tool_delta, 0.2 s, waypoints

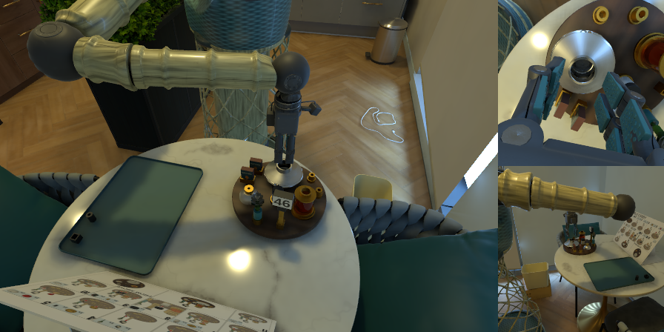R 83 548 580, 1 100 0, -11 0 -99, 50. Camera 1431, -2 72 69, 100 3 0

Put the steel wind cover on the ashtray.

R496484455500500500500
